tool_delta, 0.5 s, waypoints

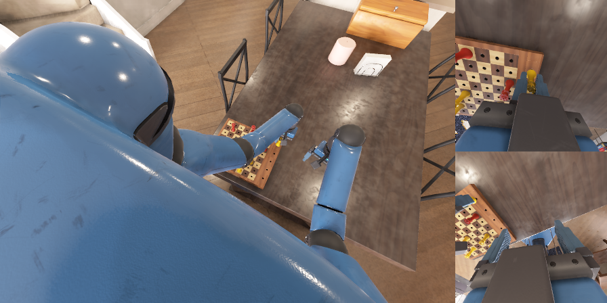R 356 706 290, 0 100 0, 72 0 -69, 94. L 261 834 479, 0 100 0, 89 0 -46, 19. Camera 911, 0 89 45, 100 0 0

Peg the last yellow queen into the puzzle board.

R500500500 L498498438500500500481
